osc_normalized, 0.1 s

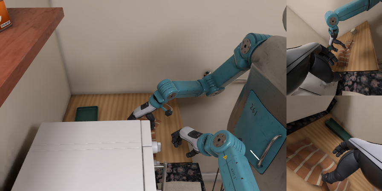R 452 -271 963, -1 0 -100, 99 -12 -1, 71, tips 15 4 124, 21 90 125, 4 89 126. L 333 -43 1068, 13 -22 -97, -49 84 -26, 35, tips 15 -21 124, 21 -72 125, 4 -71 125. Base. Camera 542 472 1704, -10 -79 -60, -99 13 0

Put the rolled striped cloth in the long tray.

[-0.001, -0.002, 0.003, 0.000, 0.000, 0.000, -0.47, 0.000, 0.000, 0.000, 0.000, 0.000, 0.000, 0.000, 0.000, 0.000, 0.000, 0.000, 0.000, 0.000, 0.000, 0.000, 0.26, 0.000, 0.000, 0.000, 0.000, 0.000, 0.000, 0.000, 0.000, 0.000, 0.000, 0.000, 0.000]
